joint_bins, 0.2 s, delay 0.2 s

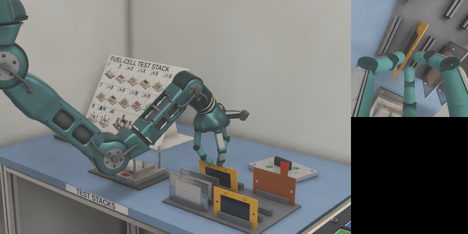R joints 6 38 94 13 -87 159, 634 -38 97, 14 -7 -99, -94 -31 -12, 19, tips 0 -17 153, 15 9 152, -16 9 152. Torso joints 635. Base. Camera -216 -1256 641, 49 83 -27, 86 -51 0

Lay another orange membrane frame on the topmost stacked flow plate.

128 127 126 128 131 128 6 128 130 128 126 127 127 131 126 127 128 128 128 128
